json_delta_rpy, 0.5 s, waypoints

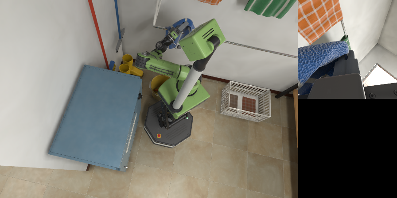R 343 -169 1314, 4 -86 51, -44 44 78, 4. Camera -277 591 2282, 28 -25 -93, -54 -84 6

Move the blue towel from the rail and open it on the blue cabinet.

{"arm": {"position": {"x": -11.9, "y": 49.1, "z": -0.7}, "rotation": {"roll": 26.4, "pitch": 23.8, "yaw": 4.7}, "grip": 0.00}}
